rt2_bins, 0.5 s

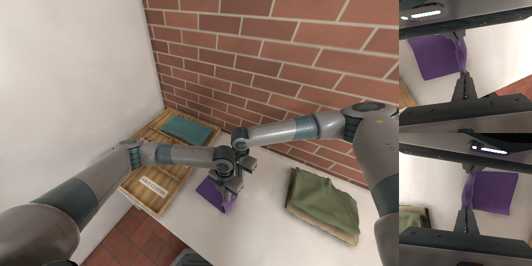R 474 -181 934, -14 -16 -98, 63 75 -21, 3. L 384 -109 933, -13 -16 -98, -63 -75 21, 3. Base. Head 2 45. Camera 139 3 1586, 70 2 -71, 3 -100 0

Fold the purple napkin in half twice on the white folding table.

0 122 120 128 128 128 128 245 122 121 128 128 128 128 255 134 136 128 128 128
